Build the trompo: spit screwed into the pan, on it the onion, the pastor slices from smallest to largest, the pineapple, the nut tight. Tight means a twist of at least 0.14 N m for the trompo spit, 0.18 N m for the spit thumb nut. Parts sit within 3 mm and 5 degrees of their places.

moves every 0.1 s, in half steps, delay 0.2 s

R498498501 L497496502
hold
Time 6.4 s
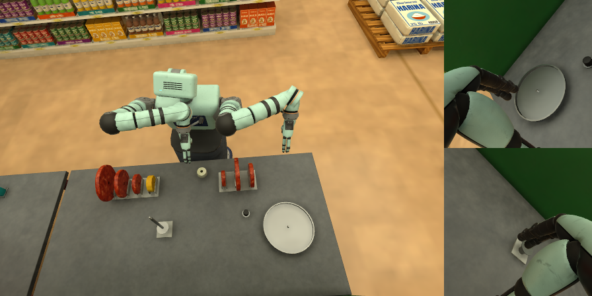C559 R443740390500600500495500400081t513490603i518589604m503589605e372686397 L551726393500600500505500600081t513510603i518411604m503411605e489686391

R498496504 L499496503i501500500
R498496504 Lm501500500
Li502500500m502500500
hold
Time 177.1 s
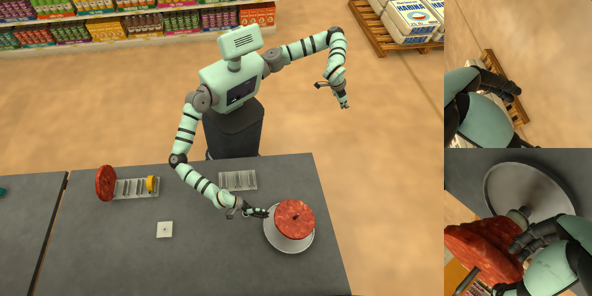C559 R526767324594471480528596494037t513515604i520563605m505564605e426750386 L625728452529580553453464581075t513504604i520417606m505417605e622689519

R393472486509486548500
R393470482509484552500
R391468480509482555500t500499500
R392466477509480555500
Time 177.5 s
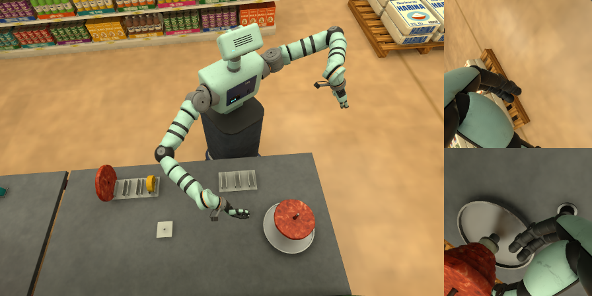C559 R504763322599502487498600501039t512514604i520565605m505565605e415733385 L625728452529580553453464581075t513504604i520417606m505417605e622689519

R394466476508480553500
R395466478506480554500
R396464477504478555500
R399464477504476555500
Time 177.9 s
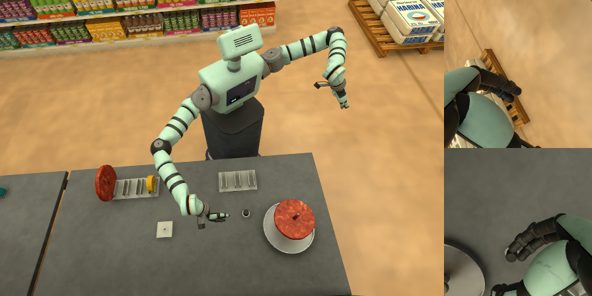C559 R480758318591541502458591504039t512513604i520565605m505565605e415717383 L625728452529580553453464581075t513504604i520417606m505417605e622689519

R405466478502476552500
R413468480500478549500
R437474486499482537500
R461482493497488524500
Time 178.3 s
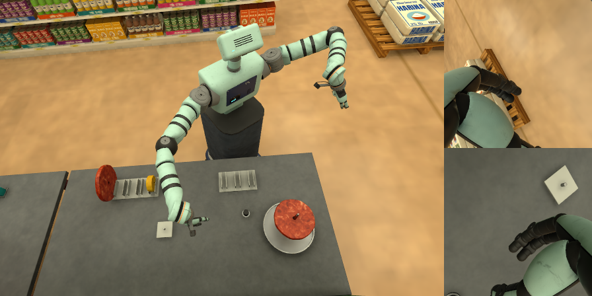C559 R457753313567572518427568496040t512513604i520565605m505565605e425707380 L625728452529580553453464581075t513504604i520417606m505417605e622689519

R483490500499494513500
R494494502
R499496503
hold
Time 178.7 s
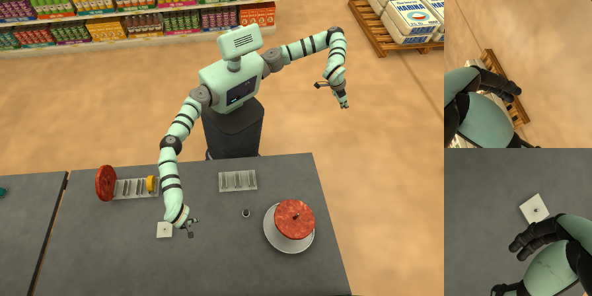C559 R449750311554581522418557489040t512513604i520565605m505565605e430704378 L625728452529580553453464581075t513504604i520417606m505417605e622689519

hold
B501500493
B504499480
B506498466
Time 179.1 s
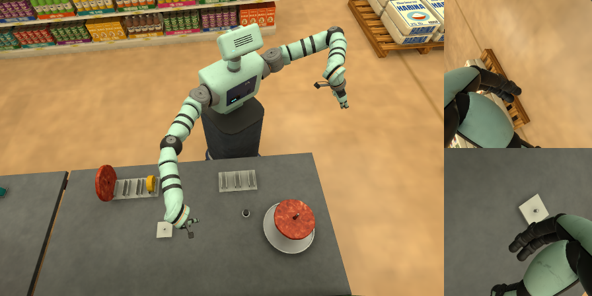C559 R449750311554582522418557490040t512513604i520565605m505565605e431704378 L625728451529580553454464581075t513504604i520417606m505417605e622689519

B508497454
B511497444
B512497436
B512496431
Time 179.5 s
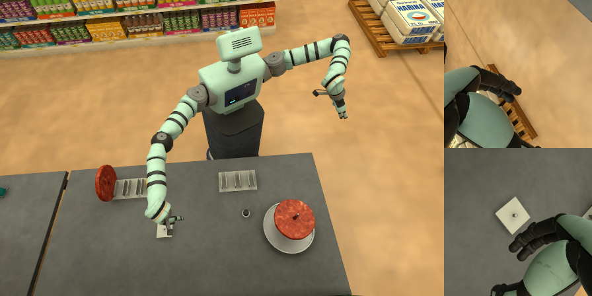C559 R429750314556582515417556499040t512513604i520565605m505565605e421704382 L620728433535580549463464586075t513504604i520417606m505417605e624689504

B513496428
B513496429
B512496434
B511496441
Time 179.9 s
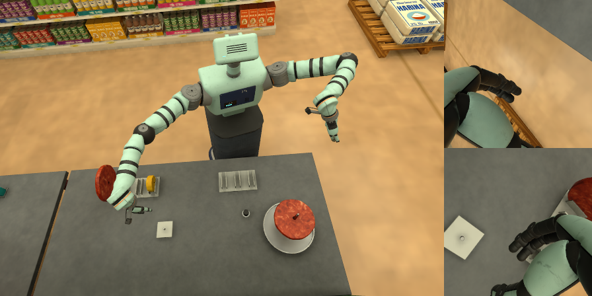C559 R393750327558582503419557517040t512513604i520565605m505565605e400704394 L605728402545580540483464592075t513504604i520417606m505417605e624689471

B509497449
B507498460
B505499474
B502500488
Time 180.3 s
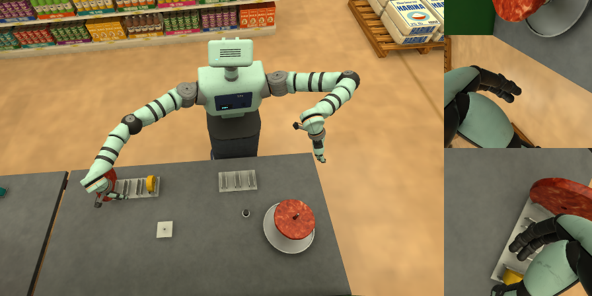C559 R366750342558581493424557531040t512513604i520565605m505565605e384704408 L588728379551580532499464593075t513504604i520417606m505417605e619689442

hold
hold
hold
hold
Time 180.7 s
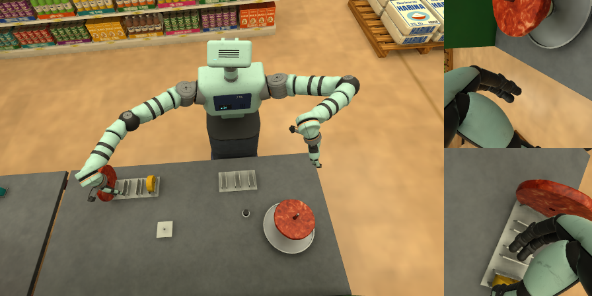C559 R361750346557582491425557533040t512513604i520565605m505565605e380704413 L585728375552580530502464593075t513504604i520417606m505417605e616689435

hold
hold
hold
hold
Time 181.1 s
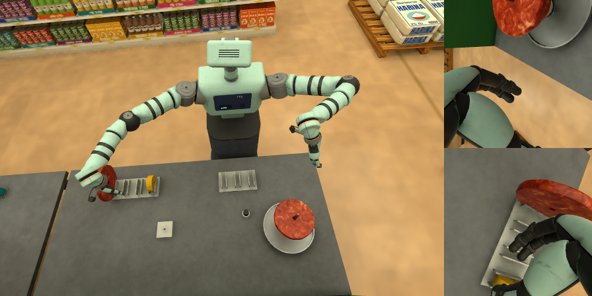C559 R361750345557582491425557533040t512513604i520565605m505565605e380704413 L585728375552580530502464593075t513504604i520417606m505417605e616689435

R486496512501494504500
R467496523502488510500
R440494537505484518500
R418492550507482527500
R408492564504480531500
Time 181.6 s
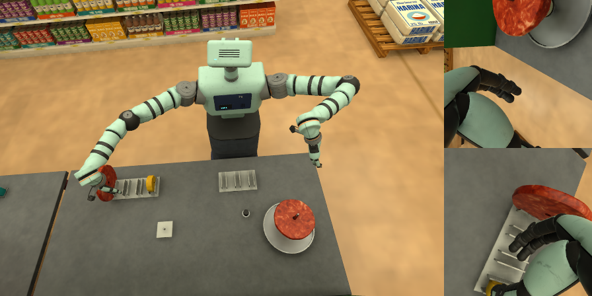C559 R358750348554584495421553530040t512513604i520565605m505565605e379703414 L585728375552580530502464593075t513504604i520417606m505417605e616689435

R408494571500476529500
R411500576492470523500
R422504573485468517500
R445502558486474512500
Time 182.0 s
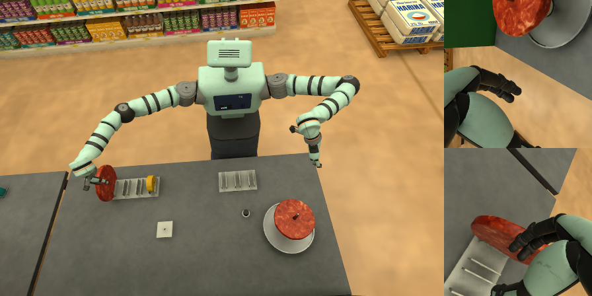C559 R337750361536593505408534518040t512513604i520565605m505565605e372701425 L585728375552580530502464593075t513504604i520417606m505417605e616689435

R467500537489482505500
R485498517494490502500
hold
hold
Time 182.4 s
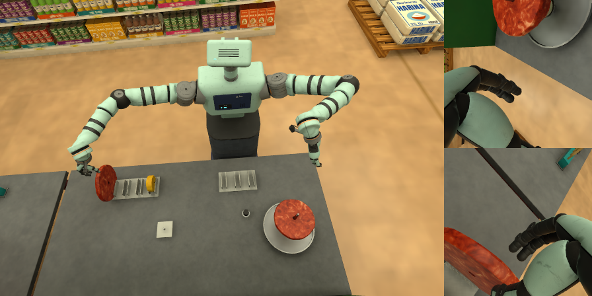C559 R324751373526596502404526496040t512513604i520565605m505565605e365699442 L585728376552580530502464593075t513504604i520417606m505417605e616689435

hold
R502504503
R501514504
R501526502
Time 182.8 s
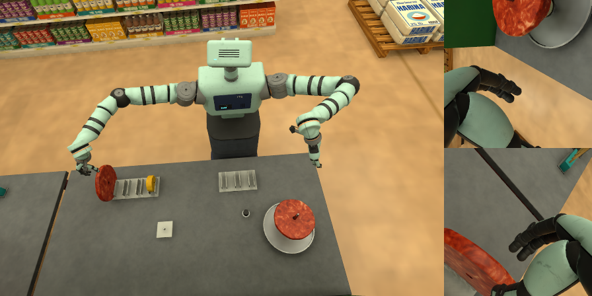C559 R323751373526597501404526494040t512513604i520565605m505565605e365699443 L585728375552580530502464593075t513504604i520417606m505417605e616689435

R501538502
R501542502
R503540501
R501534502
